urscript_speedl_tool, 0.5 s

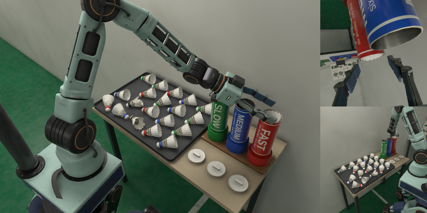R 328 575 614, 86 44 -25, 28 0 96, 76. Camera 845, -4 66 75, 100 6 0

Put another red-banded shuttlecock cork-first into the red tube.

speedl(in_tool([-0.027, 0.005, -0.030, 0.00, 0.00, 0.00]), a=5)
rq_move(115)
